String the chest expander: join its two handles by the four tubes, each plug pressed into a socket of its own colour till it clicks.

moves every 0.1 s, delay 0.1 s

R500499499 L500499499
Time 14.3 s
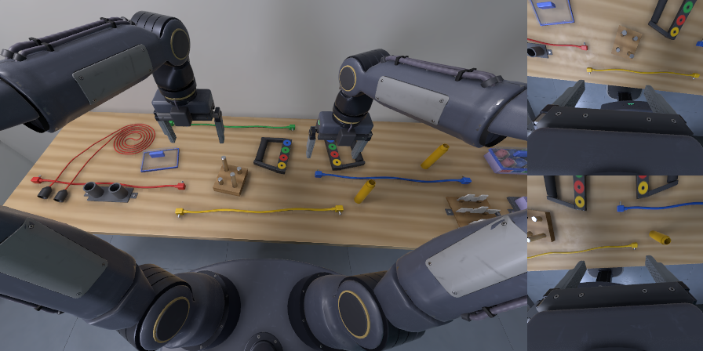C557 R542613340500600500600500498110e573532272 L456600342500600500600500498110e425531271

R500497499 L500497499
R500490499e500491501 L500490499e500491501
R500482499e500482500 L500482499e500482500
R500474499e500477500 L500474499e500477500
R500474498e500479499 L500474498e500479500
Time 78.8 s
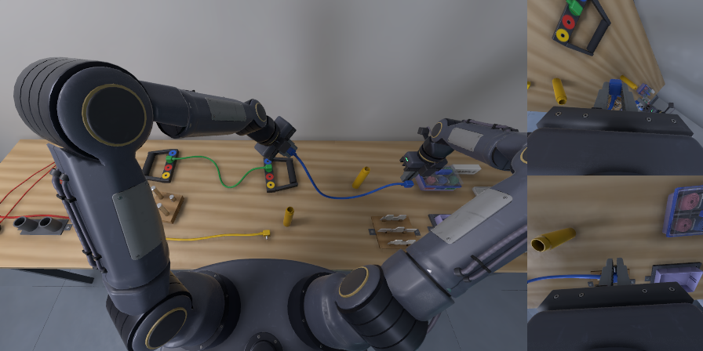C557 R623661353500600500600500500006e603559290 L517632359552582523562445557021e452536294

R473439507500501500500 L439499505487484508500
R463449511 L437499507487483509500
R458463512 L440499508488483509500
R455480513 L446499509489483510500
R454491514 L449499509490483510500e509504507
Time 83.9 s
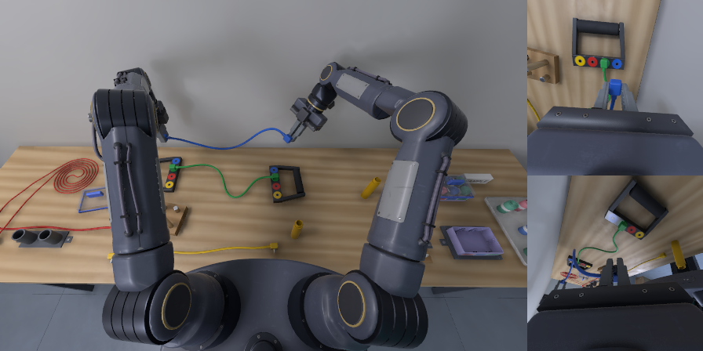C557 R519642380449582476560514421006e571568321 L403656392500600499501501600021e436567325

R500517499484516507500 L500542500
R501513498489510505500 L501531498
R501507499494505503500 L501517498
L501507499
R500500499 L501501499
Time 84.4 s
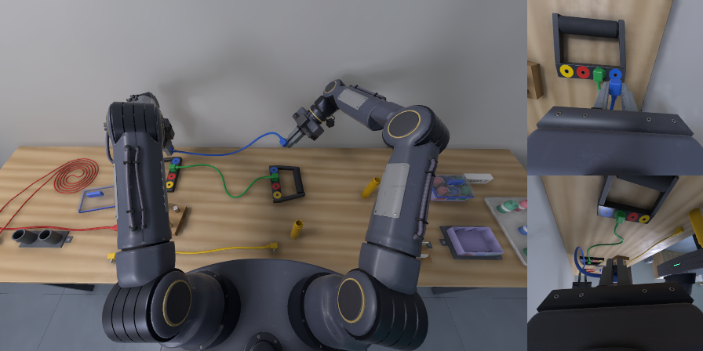C557 R518650380435571471541500409006e574580326 L402673392500600500501500600021e433578330

hold
L500499499
hold
hold
hold
hold
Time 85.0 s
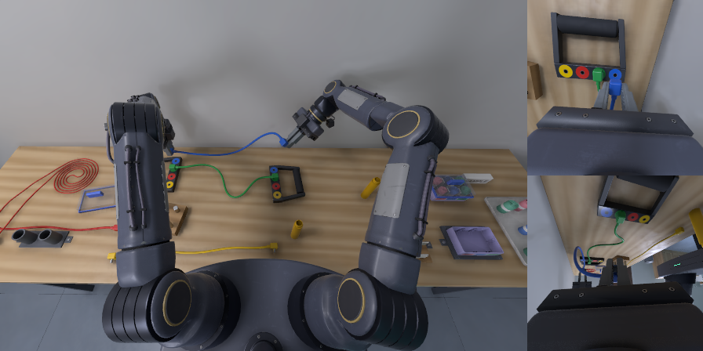C557 R518650380435571471541500409006e574580326 L402673393500600500501500600021e433578330

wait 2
L501502499
L501505498
L501510498
L500514499
L500517499
L500517499
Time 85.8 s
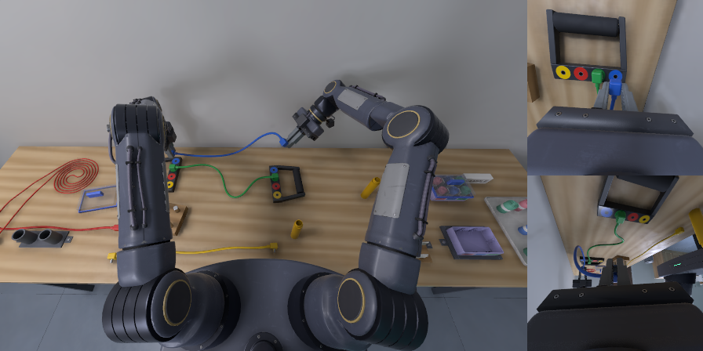C557 R518650380435571471541500409006e574580326 L402677393500600500501500600021e433580331

L501513499
L501511499
L501510499
L500510499
L500510499
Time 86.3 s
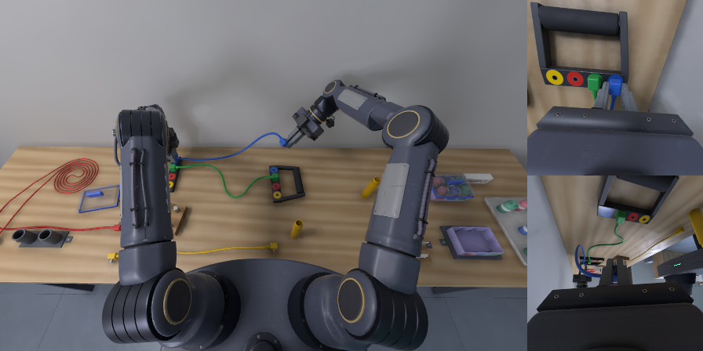C557 R518650380435571471541500409006e574580326 L402685393500600500501500600021e432585333

L500512499
L500510499
hold
L500509498501499499500
hold
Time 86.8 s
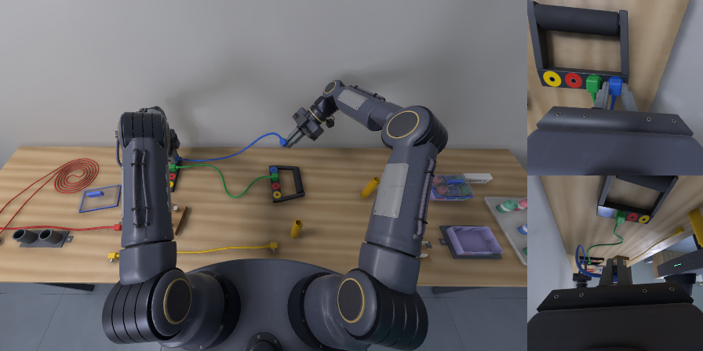C557 R518650381435571471541500409006e574580327 L402687393499600500501500600021e432587334

hold
L500512499
L500516499
L500518499
L500520498
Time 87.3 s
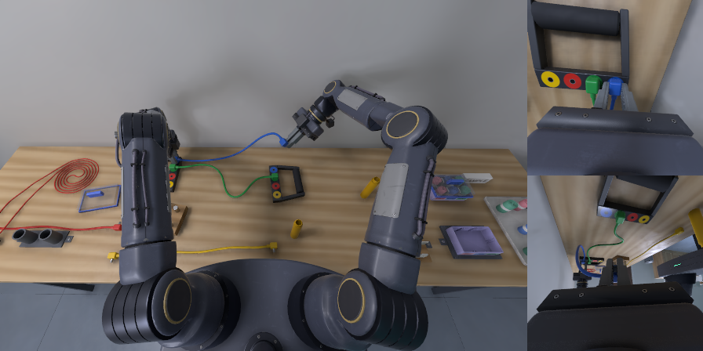C557 R518650381435571471541500409006e573580327 L402688393500600500501500600021e431587334

hold
L500519498
L500511498
L500504498
L500502498
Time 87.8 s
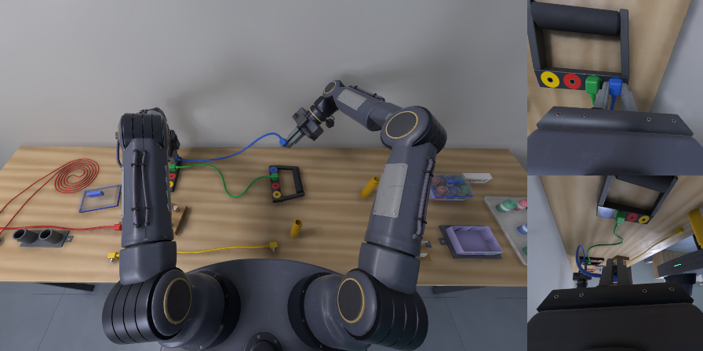C557 R518650381435570471541500409006e573581328 L402688394500600501501499600021e431587334

hold
hold
hold
hold
L500501498500500499513
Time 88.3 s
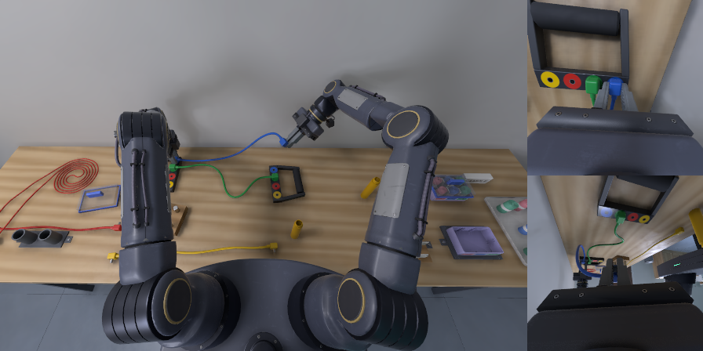C557 R518650380435571471541500409006e574580326 L402687393500600501501499600021e432586333

L500499498
hold
L500496498
L500486499500500500500
L501472499
L502456499e507478494
L504445498500501499500
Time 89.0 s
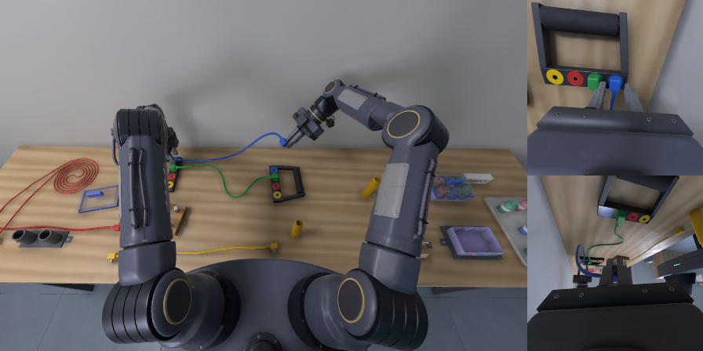C557 R518650380435571471541500409006e574580326 L402682392500600501501499600034e432582332

L515439497501505497500
L529437494503510494500
L547437492505515491500
L561438489507519489500
L568448488508521488500
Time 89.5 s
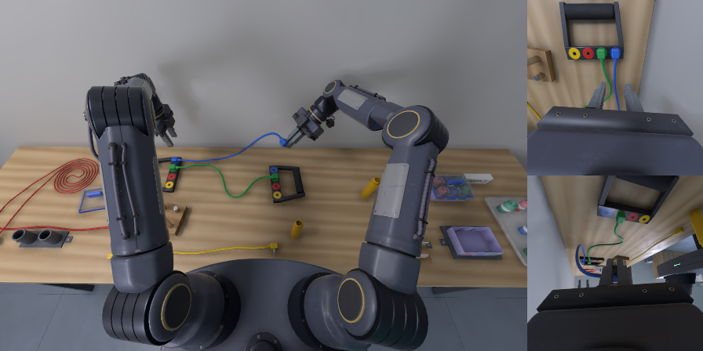C557 R518650380435571471541500409006e574580326 L414651391508600504513495599034e436561321

L569459487509521488500
L568476488511521489500
L568489488512521489500
L569497487513520489500
L570499487514520489500
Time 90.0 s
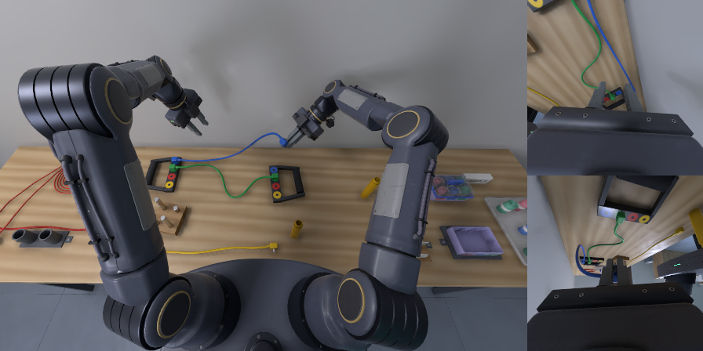C557 R518650381435571471541500409006e574580326 L449634385531594515546472584034e438545306

L568500488515519490500e502495493
L569500488516519491500
L568499488517518491500
L568500488517517491500
L563506492516514493500
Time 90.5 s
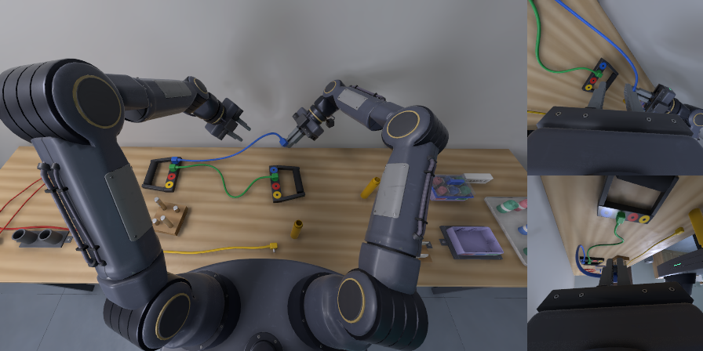C557 R518650381435571471541500409006e574580326 L485634379553581524563443553034e438542301

L558513497513511495500
L546519502508507496500
L533522506504503498500
L522520507
L514514505
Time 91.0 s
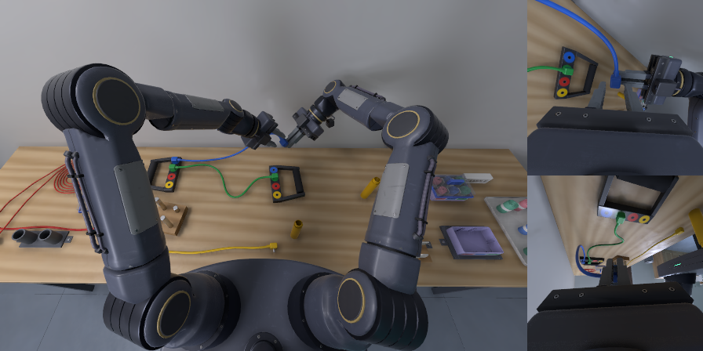C557 R518650381435571471541500409006e574580326 L511639378564571528565430530034e441549311

L506507503
hold
hold
hold
L500500499
hold
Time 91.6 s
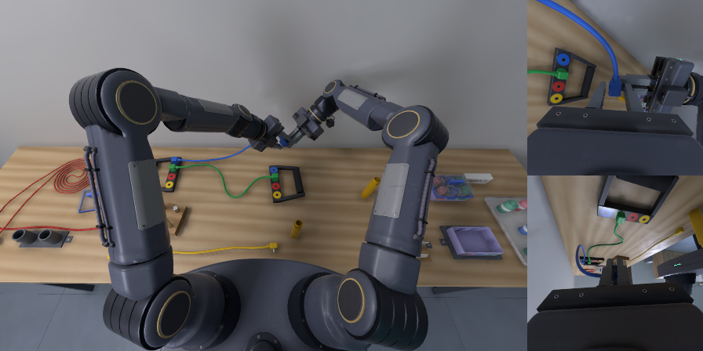C557 R518650380435571471541500409006e574580326 L516645380564571529565430529034e443552314

hold
hold
L499499499500500500466
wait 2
L500499499
hold
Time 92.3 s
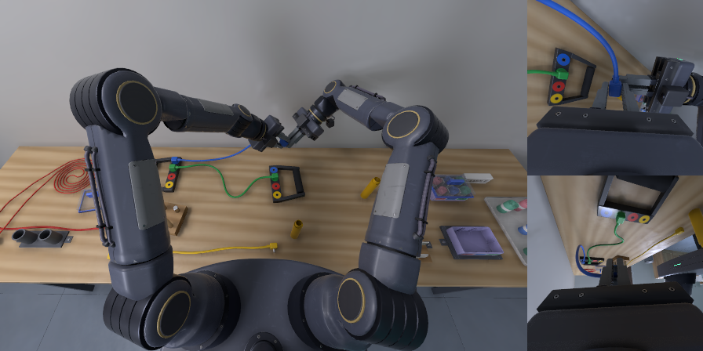C557 R518650380435571471541500409006e574580326 L516645380564571529565430529021e443552315

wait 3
R500499498500500500524
hold
hold
R499499499
hold
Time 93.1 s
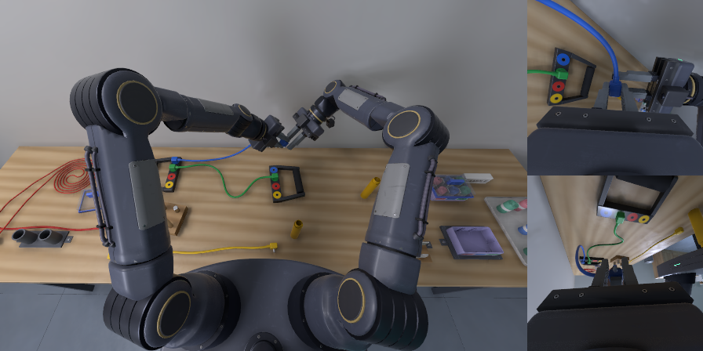C557 R518650380435570471541500409030e574580326 L516645380564571529565430529021e443552315

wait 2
R500499499
R503496500
R509490503
R515484505501500499500
R519480505502499499500
